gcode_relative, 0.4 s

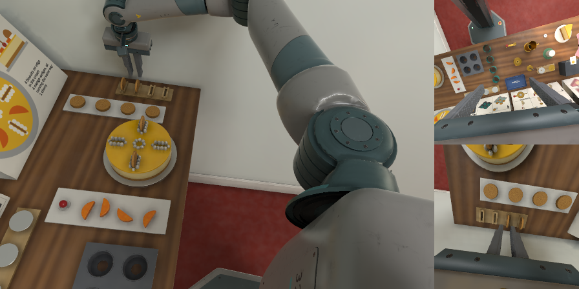R 557 -692 106, 2 -18 -98, 99 10 0, 19. L 476 214 432, 0 0 -100, 0 100 0, 128. Base. Camera 245 -4 801, -1 -56 -83, -98 -17 13

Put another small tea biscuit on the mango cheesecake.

T1 G91 G1 X1.0 Y-0.6 Z-7.0 A0.1 B0.3 C-0.2 S19.5
